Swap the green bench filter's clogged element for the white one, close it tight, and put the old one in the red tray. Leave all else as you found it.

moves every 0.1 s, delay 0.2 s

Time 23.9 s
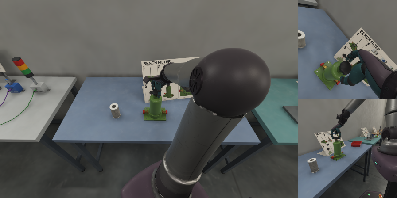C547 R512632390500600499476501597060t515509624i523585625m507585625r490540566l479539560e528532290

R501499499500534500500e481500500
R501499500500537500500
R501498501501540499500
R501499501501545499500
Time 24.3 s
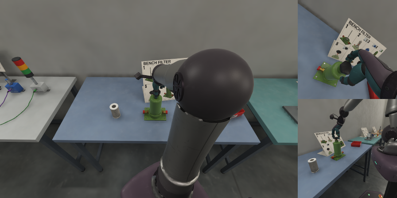C547 R512632390499600499512501599060t515509624i523585625m507585625r490540566l479539560e522532289

R501499501501554499500
R500499500500562499500
R500500500500568499500
R500500499500570499500
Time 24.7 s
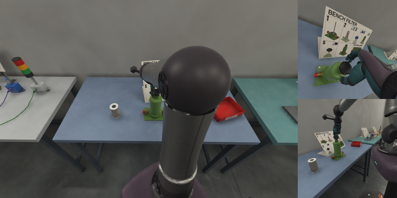C547 R512631390499600500558501581060t515509624i523585625m507585625r490540566l479539560e516533293

R501501498500570500500
R500501498499568500500t500502500i500499500m500499500
R500501498499562501500t501514499i500494500m500493499r500500499l500501499
R500501498499549501500t500503500i500499500m500498500r500500501l501500500
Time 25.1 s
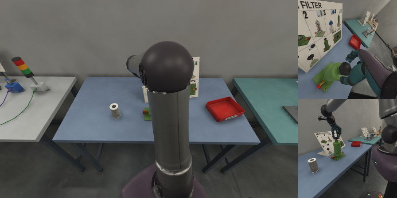C547 R512631390500600501599500516060t515509624i523585625m507585625r490540566l479539560e508538308

R500500498499531501500t501516498i500491499m500491498r500500499l501500499
Rt500497500i501500500m500501500r500500501l500500501
R501500499t500496500
Rt501494500i500503500
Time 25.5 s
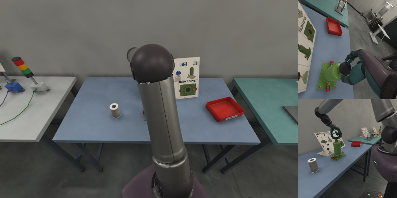C547 R512631390501600501590500457049t515516624i523580625m507580625r490540566l479539559e503544319

hold
Rt500499500
Rt500501500
Rt500506500i500495500m500495500
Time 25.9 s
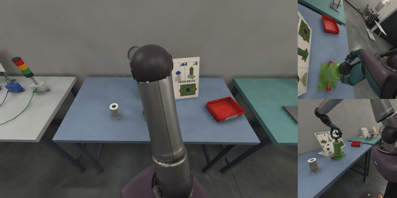C547 R512631390500600500588500453054t515511624i524581625m507581625r490540566l478539560e502545321

hold
Rt500505500i500495500m500495500
Rt500499500i500495500m500496500
R501500499500494500500t500503500i500499500m500499500
R501500499500479500500t501519497i499492499m500493498r500500498l501500498
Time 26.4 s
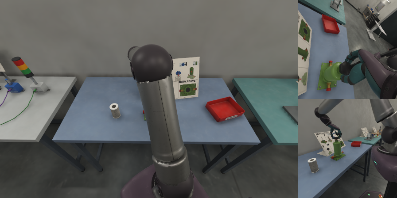C547 R512631390500600500588500453046t515515624i524577625m507577625r490540566l478539560e503545321

R500500499500462500500t503533492i498486497m499487496r500500497l501500497
R501499499500446500500t503538488i498482495m499483494r500500497
R501499499500436500500r500500497l501500497
R501499499500431500500t503538487i499480495m500482494r500500497
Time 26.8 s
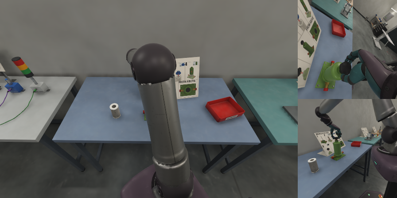C547 R512631390500600500598500478042t516518624i523576625m506575625r490540564l479539558e504543317

R501499500500429500500t502537488r500500497l500500498
R501499500501428500500r500500497l500500498
R501499499501432500500
R501499499501442500500r500501497l500501498
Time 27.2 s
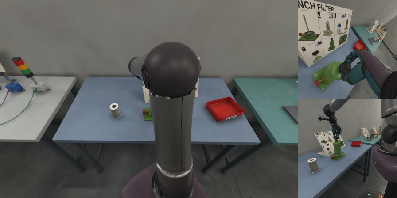C547 R512631390499600499585501553042t515518624i524575625m506575624r490540561l479539555e510535302

R501499499501453500500
R500499499501459500500
R500499499501463500500r500501499l500501498e515499492
R501499499501466501500
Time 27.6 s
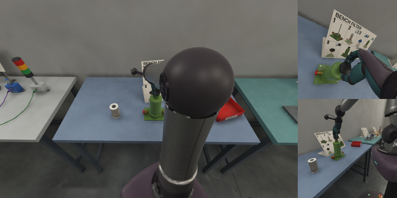C547 R512631390500600499534501594042t515518624i524575625m506575625r490541558l479540553e517532290

R501499499500469501500
R501499499500470501500r499501499
R501499499500469500500
R501500499500466501500
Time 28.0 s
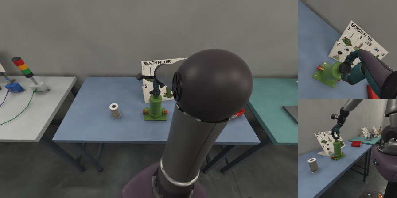C547 R512631390500600499495501600042t515518624i524575625m506575625r490541557l478541551e522532289

R501499499500462501500
R501499499500459502500
R500499499500451502500
R500499499500442502500e544516536
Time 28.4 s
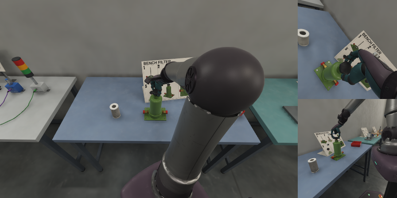C547 R512631390501600500457501590042t515518624i524575625m506575625r490542556l478541551e528533291

R500499499500434501500
R500499499499430501500
R500499499499429501500
R500499499499429501500t504538487r500501499l500501500
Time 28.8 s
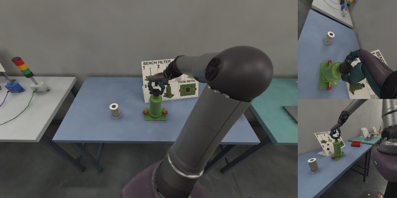C547 R512631390501600500410501544042t514518624i524575625m506575625r490542556l478541551e540537301

R500499498499429501500
R500499498500429500500
R500499499500439500500
R500499498499453500500t504536489i497481496m500483495
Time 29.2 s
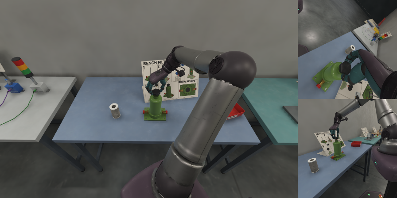C547 R511631390500600500407500464042t514518624i524575625m506575625r490543556l478542551e551548320

R500499498499471500500t502518497i499491499m500492498
Rt500499500i501500500m499500500
Rt500498500i501502500m500502500
R501499499t500497500i500504500m500504500
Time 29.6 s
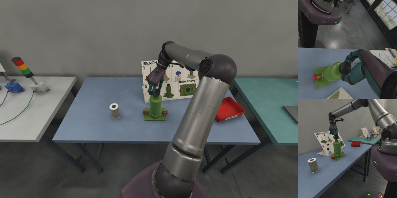C547 R512631390500600500437500422043t515517624i524576625m506575625r490543556l478542551e550557332

Rt500490499i499510500m501510500r500498502l500499502
Ri499508500m501510500r500499504
Rt500495500i500503500m500504500r500497505l501498505
Rt500500501r500499506l501497504
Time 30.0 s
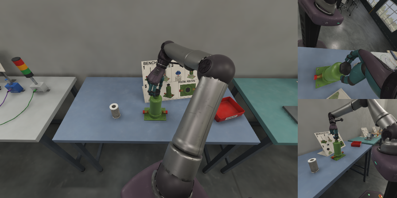C547 R512631390500600500439500421058t515510624i524583625m506583625r490542557l478542552e549558333

R500500498500509500500i500499500l501499505
R500500499500525500500t500502500r500501503l501500504
R500500499500543500500r500500502l501500502
R500499499501557500500r500500502l500500501
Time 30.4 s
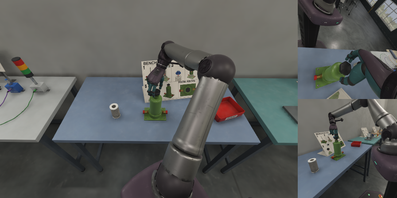C547 R512631390500600499435500424061t515508625i524584625m506584625r490540563l479539557e549557333

R500499498501565500500l500500501
R500498499501569500500r500500501
R500499499500570500500
R500499499500570500500
